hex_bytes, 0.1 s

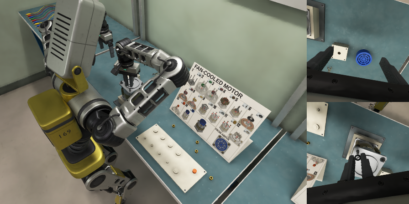R -122 655 736, 0 100 0, -95 0 30, 15. L -272 637 1005, 0 100 0, -64 1 77, 110. Base. Camera 863, 0 73 68, 100 0 0

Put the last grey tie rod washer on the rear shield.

7FB7F385A800800800E93800800800800800800000800800800
